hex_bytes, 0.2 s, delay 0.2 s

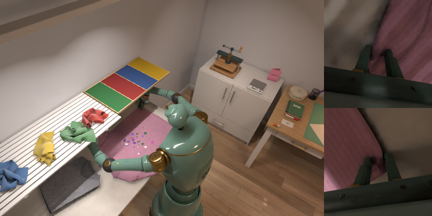R -85 1505 1507, -31 93 -21, -57 0 82, 28. L -419 1505 1073, 4 93 37, 100 0 -9, 29. Base. Camera 2302, 5 70 71, 100 -8 0

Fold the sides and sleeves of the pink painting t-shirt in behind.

8027CA8018068077F6E1A802839801800800800DE8800800800
